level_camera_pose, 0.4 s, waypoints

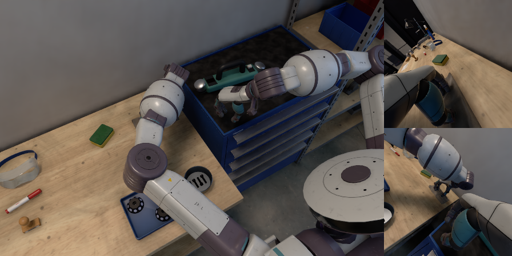R 111 857 659, -1 100 0, -80 -1 59, 31, tips 21 33 153, 30 84 154, 6 84 155. L -201 1011 775, 0 100 0, 89 0 46, 50, tips 21 -23 153, 30 -93 154, 6 -94 154. Camera 1032, -3 82 57, 100 3 0
R528714415499600500420499559031t500500500i500500500m500500500 L450753444500600500589500546050t500500500i500500500m500500500

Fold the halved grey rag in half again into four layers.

Rm500501500 L450754444500600500589500546047t500498500i499503501m500504500
